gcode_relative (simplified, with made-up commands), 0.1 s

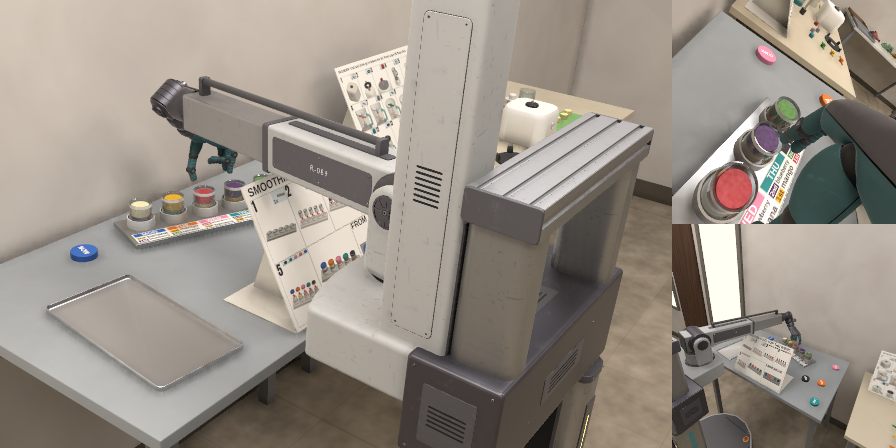R 760 -247 127, 0 -1 -100, -24 -97 1, 79, tips 15 0 122, 24 94 122, 6 95 123, -9 32 78, -18 32 70. Base. Camera -549 1120 914, 51 -74 -44, -80 -59 6

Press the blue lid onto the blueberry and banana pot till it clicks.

G91 G1 X4.5 Y21.5 Z0.6 A0.1 B-0.2 C2.0 S78.9
